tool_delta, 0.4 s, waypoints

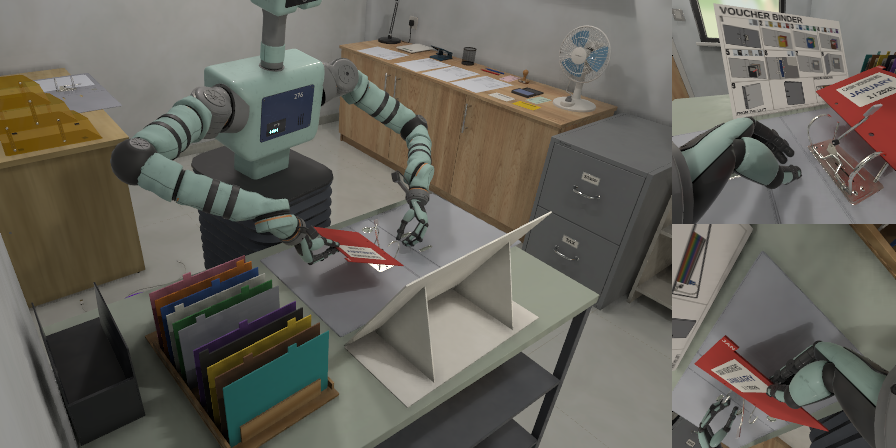R 14 686 996, 81 20 56, -20 98 -6, 0, tips 16 31 104, 21 40 105, 4 44 105. L 202 763 1156, -57 70 -42, -59 0 81, 13, tips 13 -26 105, 18 -52 105, 4 -53 105. Base. Camera 1601, 2 53 85, 100 -3 0

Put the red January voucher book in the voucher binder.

R499501501500494472500t499521490i495490495m499495497 L500500500500499500501t500500500i500500500m500501499 B500500500
